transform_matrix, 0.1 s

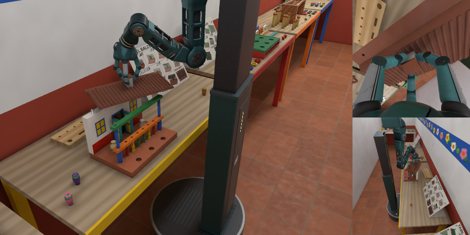R 281 152 280, 1 -1 -100, -100 0 -1, 24, tips 0 -19 151, 17 10 150, -20 11 151. Base. Camera -396 1035 774, 39 -76 -53, -89 -46 0
matrix: 0.002 -1.000 0.010 0.281 -1.000 -0.002 -0.013 0.152 0.013 -0.010 -1.000 0.280; gripper: 0.024; thumb: 0.000 -0.019 0.151; index: 0.017 0.010 0.150; middle: -0.020 0.011 0.151
base: 0.000 0.000 0.000

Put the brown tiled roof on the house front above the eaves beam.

matrix: 0.150 -0.989 0.008 0.271 -0.989 -0.150 -0.003 0.175 0.004 -0.007 -1.000 0.281; gripper: 0.010; thumb: -0.001 0.002 0.139; index: -0.002 0.000 0.139; middle: 0.004 -0.008 0.134
